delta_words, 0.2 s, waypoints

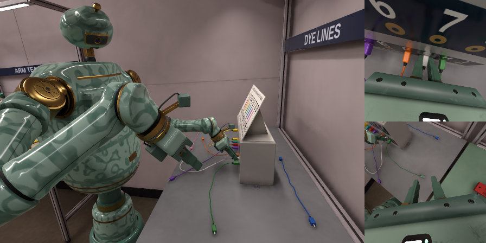R 6 223 416, 54 78 33, 53 -1 -85, 30. L 231 461 881, 59 80 -13, -23 1 -97, 13. Base. Camera 528, -2 28 96, 100 8 0

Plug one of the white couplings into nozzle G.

R right 0 L right 0 tipaway 0 open 17 B500500500
